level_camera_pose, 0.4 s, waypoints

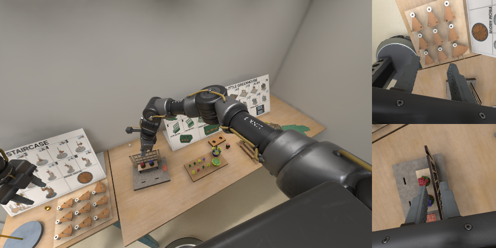R -223 634 420, -36 93 -11, -27 0 96, 20. L -500 502 171, 0 100 0, 4 0 100, 44. Base. Head -20 46. Camera 796, 0 72 70, 100 0 0
R444659355464593489473500596020 L375625293500600500504500600044 B500500500 E500500

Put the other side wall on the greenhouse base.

R480652364465594493485501599020
